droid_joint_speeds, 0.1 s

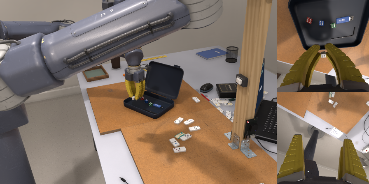R joints 110 35 -82 122 -106 119 -134, 429 -123 1226, 0 0 -100, 6 -100 0, 110. L joints 77 25 -100 72 -122 86 -145, 676 165 828, -1 0 -100, 18 -98 0, 13. Camera -47 -860 1503, 52 72 -46, 79 -61 -6

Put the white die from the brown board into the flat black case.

[0.00, 0.00, 0.00, 0.00, 0.00, 0.00, 0.00, 0.00, -0.07, 0.01, -0.01, -0.15, 0.01, -0.12, -0.12, 0.93]
